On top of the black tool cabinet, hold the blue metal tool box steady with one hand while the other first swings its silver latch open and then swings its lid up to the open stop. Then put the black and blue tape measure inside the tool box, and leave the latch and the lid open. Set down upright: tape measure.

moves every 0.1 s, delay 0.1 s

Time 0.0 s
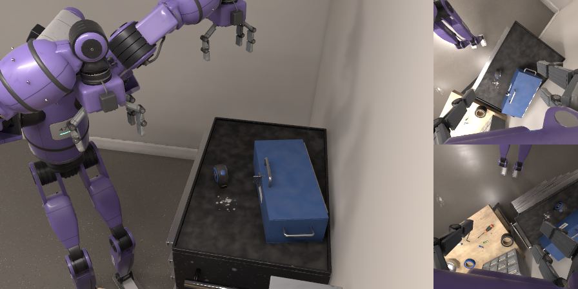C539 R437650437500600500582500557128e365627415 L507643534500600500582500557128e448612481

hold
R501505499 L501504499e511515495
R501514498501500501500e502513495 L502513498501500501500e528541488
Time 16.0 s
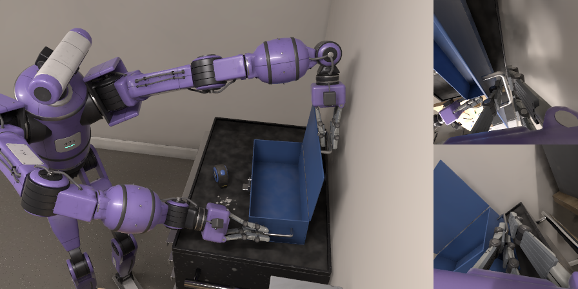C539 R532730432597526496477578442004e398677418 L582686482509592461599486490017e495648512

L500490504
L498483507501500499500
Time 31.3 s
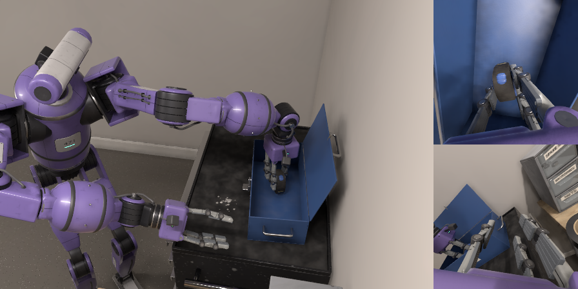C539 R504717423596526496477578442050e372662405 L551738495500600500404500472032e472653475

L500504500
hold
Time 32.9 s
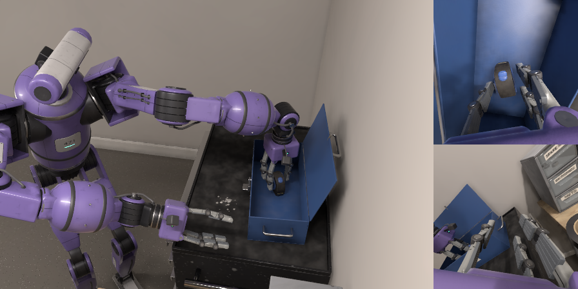C539 R504717423596526496477578442050e372662405 L551733495500600501404500472060e471651475

L498458500
L497452501
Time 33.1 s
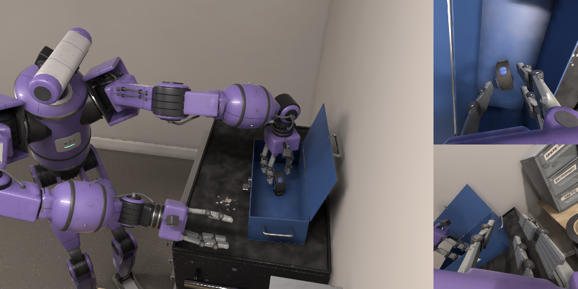C539 R504717423596526496477578442050e372662405 L550724495500600501404500472060e470646476

L492448503
L486448507
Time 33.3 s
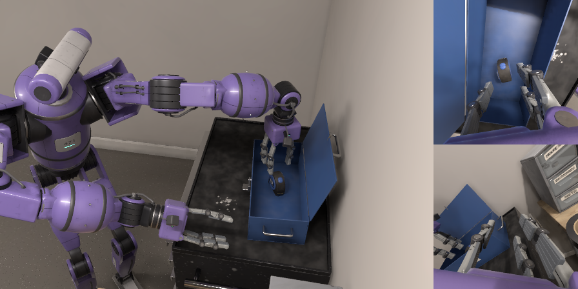C539 R504717423596526496477578442050e372662405 L549713496500600501404500472060e467641477

L480452510
L477459512
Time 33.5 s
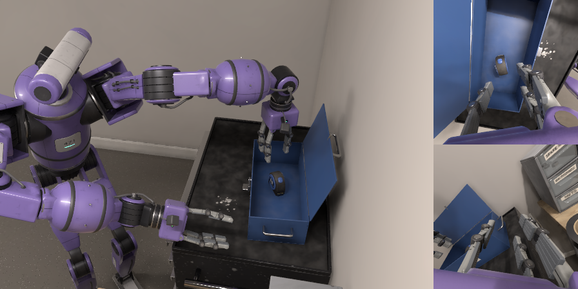C539 R504717423596526496477578442050e372662405 L545702498501600500404501472060e463635478

L481471511500500501500e484479505
L488482507
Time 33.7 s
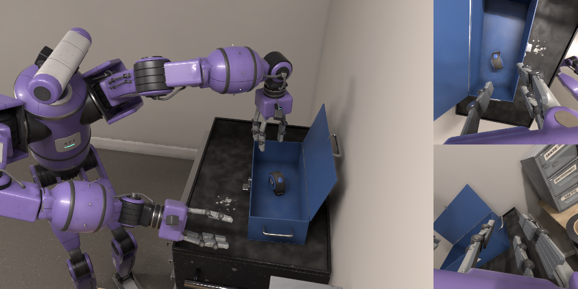C539 R504717423596526496477578442050e372662405 L540695501501600500404501472060e459630479

L494492504
hold
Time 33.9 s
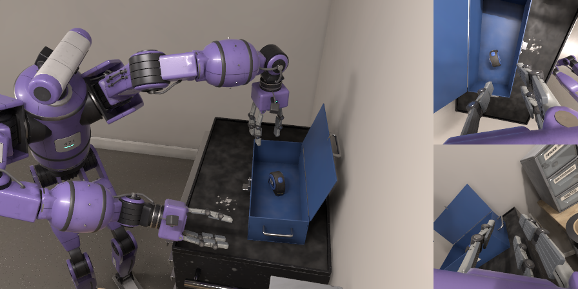C539 R504717423596526496477578442050e372662405 L539693502500600500404500472060e457628479

hold
hold
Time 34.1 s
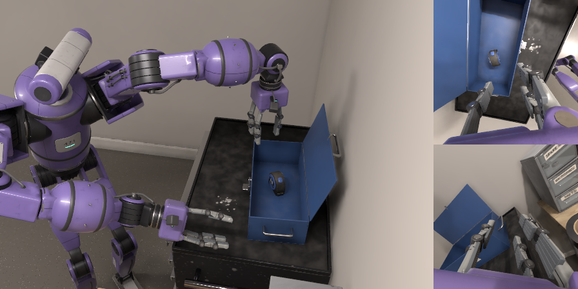C539 R504717423596526496477578442050e372662405 L539693501500600500404500472060e457628479

L500500500
hold
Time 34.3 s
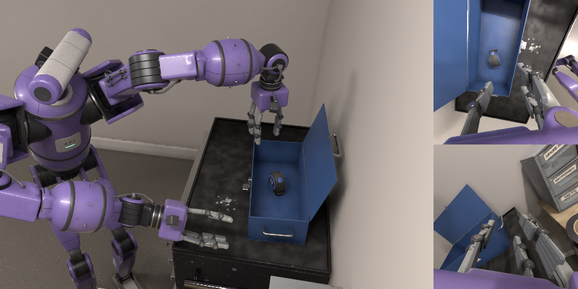C539 R504717423596526496477578442050e372662405 L539693502500600500404500472060e457628479

hold
hold
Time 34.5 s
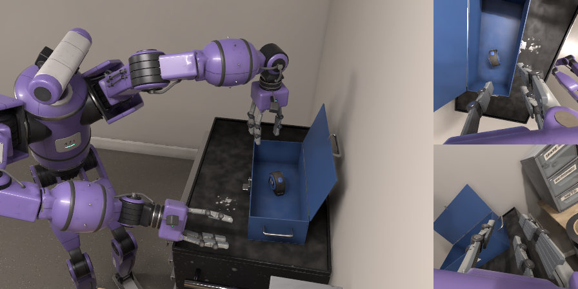C539 R504717423596526496477578442050e372662405 L539693501500600500404500472060e457628479

hold
hold
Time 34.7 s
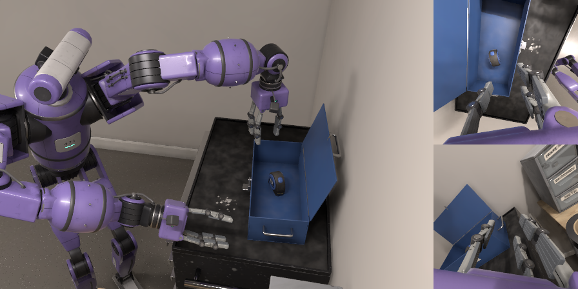C539 R504717423596526496477578442050e372662405 L539693501500600500404500472060e457628479

hold
hold
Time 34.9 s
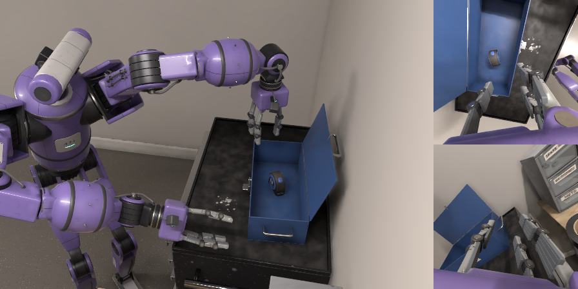C539 R504717423596526496477578442050e372662405 L539693501500600500404500472060e457628479

done
